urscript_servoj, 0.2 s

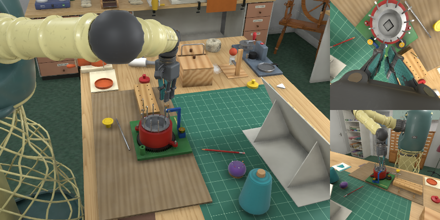R joints 115 54 49 118 -86 -66 34, 642 -274 208, 0 0 -100, -40 92 0, 10. Torso joints 846. Base. Camera 218 -1276 919, 31 75 -58, 92 -38 0
servoj([2.0131, 0.9413, 0.8606, 2.0578, -1.4946, -1.1518, 0.5937])
rq_move(232)
set_torso([0.846])
set_base([0.000, 0.000, 0.0000])

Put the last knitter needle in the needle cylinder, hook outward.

servoj([2.0157, 0.9105, 0.8791, 2.0769, -1.4841, -1.1558, 0.4998])
rq_move(219)
set_torso([0.843])
